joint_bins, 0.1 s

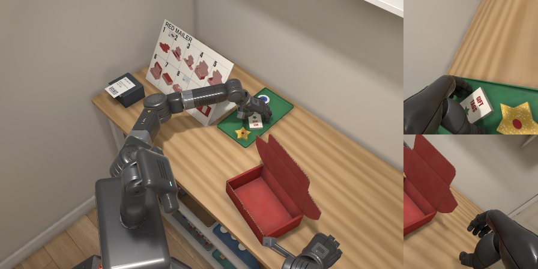R joints 81 49 -35 116 72 -86 24, 513 -181 1031, 20 12 -97, 83 50 23, 44, tips 15 17 124, 21 77 125, 4 76 125, -12 77 121, -27 79 110. L joints 67 64 -49 77 71 -60 -7, 602 484 819, 2 12 -99, -98 20 0, 78, tips 15 0 125, 21 -93 125, 4 -93 126, -12 -93 121, -28 -95 107. Torso joints 181. Base. Camera 122 -486 2045, 15 61 -78, 97 -25 -1

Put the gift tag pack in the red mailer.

128 128 128 128 128 128 128 115 128 128 128 128 128 128 128 128 128 128 128 128 128 128 128 128 128 128 128 128 128 128 182 128 128 128 128 128 128 128 128 128 128 128 128 128 128 128 128 128 128 128
